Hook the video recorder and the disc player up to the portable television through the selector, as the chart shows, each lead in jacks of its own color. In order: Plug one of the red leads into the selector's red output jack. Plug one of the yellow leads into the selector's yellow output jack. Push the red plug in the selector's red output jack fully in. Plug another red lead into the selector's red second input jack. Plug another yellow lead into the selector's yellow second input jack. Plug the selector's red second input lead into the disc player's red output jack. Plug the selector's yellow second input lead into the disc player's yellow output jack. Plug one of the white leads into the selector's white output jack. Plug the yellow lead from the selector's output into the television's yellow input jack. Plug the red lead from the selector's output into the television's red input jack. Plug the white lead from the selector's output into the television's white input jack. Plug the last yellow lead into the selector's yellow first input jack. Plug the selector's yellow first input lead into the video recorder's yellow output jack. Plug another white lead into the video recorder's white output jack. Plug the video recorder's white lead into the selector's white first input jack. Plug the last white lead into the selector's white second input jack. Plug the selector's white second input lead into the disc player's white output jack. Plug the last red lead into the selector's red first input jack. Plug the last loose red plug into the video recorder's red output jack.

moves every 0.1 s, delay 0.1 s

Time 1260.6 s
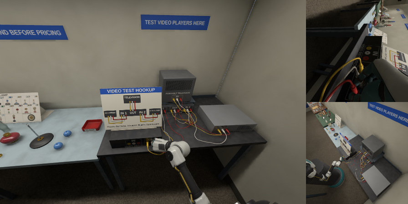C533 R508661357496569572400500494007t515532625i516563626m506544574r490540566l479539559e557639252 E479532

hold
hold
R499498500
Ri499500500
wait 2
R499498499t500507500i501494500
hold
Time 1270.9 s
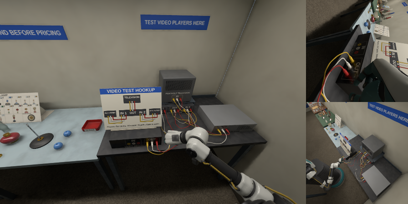C533 R527641350502584555400501502007t514531625i516563626m506543574r490540566l479539559e600612264 E479532

hold
hold
hold
hold
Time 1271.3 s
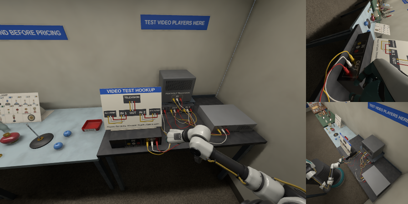C533 R529640350502585552400501503007t514531625i516563626m506543574r490540566l479539559e605604267 E479532

R502500503497503500500
R505500507494506500500
R509499510491508501500
R511499511489510501500
R513496513487512501500
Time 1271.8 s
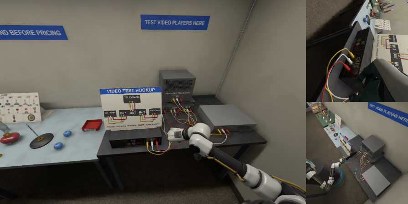C533 R531640352505589546400500509007t514531625i516563626m506543574r490540566l479539559e605604269 E479532

R513494513485513502500
R514492512485513502500
R515491512486514502500
R514488511486514502500
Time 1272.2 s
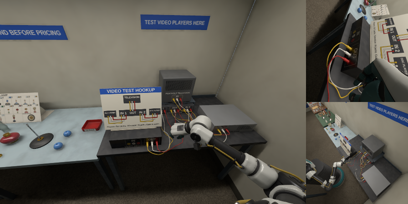C533 R537639356508596527403501526007t514531625i516563626m506543574r490540566l479539559e605600275 E479532

R513486509486514503500
R513484508486513503500
R513483508486514503500
R512480507486514504500
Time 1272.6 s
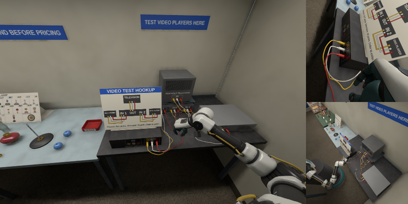C533 R543634359508600506410504543007t514531625i516563626m506543574r490540566l479539559e605596281 E479532

R511478506486514504500
R511477506486513504500
R510476505486513504500
R511474504486513505500
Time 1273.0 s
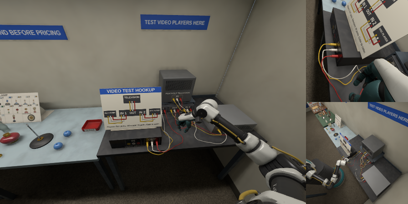C533 R548626361501599486419510558007t514531625i516563626m506543574r490540566l479539559e605591286 E479532

R511472503486513505500
R511470502486513505500
R511469501485513505500
R511466498485512506500
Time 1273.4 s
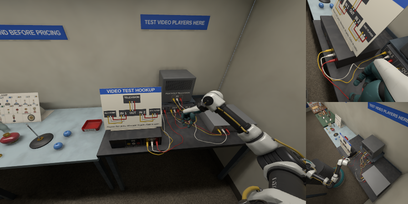C533 R552616362490594467430517570007t514531625i516563626m506543574r490540566l479539559e604587290 E479532

R511465496486512506500
R510466496487510506500
R508470497489508505500
R505477497491506504500
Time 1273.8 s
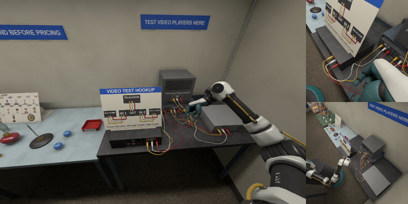C534 R556603361476585453440526576007t514531625i516563626m506543574r490540566l479539559e605581292 E479532

R504483498494505503500
R502490498
hold
R499498498499500500500
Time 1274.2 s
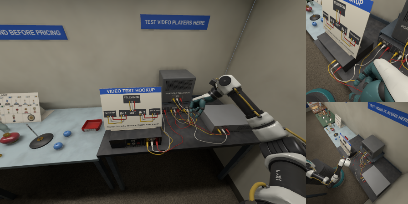C534 R558596360469579447444530577007t514531625i516563626m506543574r490540566l479539559e605579293 E479532

hold
hold
hold
Rt500489500i499511500
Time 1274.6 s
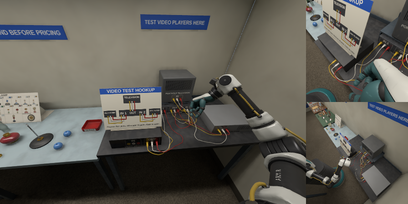C534 R558595360469578446444531577007t514531625i516563626m506543574r490540566l479539559e605579294 E479532

Rt500477500i499523500
Rt501467500i500532500
Rt501468499i501531498
Rt501479497i501519497
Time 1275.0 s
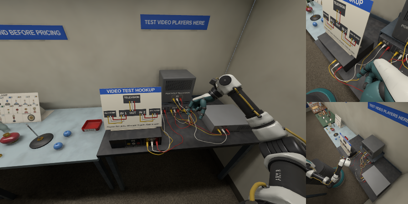C534 R558596360469578446444531577050t515503625i515592626m506544574r490540566l479539559e605579294 E479532

Rt500490498i500508498
hold
hold
hold
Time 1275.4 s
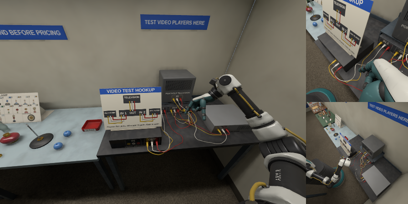C534 R558596360469578446444531577072t515488623i515605624m506544574r490540566l479539559e604579294 E479532

hold
hold
hold
hold
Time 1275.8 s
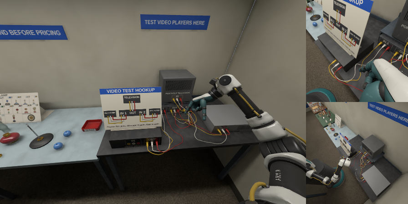C534 R558596360469578446444531577072t515487623i515605624m506544574r490540566l479539559e604579294 E479532

hold
hold
hold
hold
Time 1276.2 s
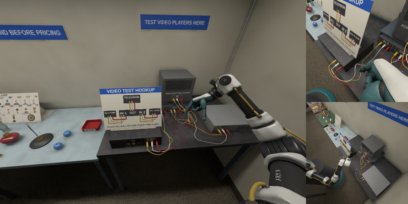C534 R558596360469578446444531577072t515487623i515605624m506544574r490540566l479539559e604579294 E479532

done
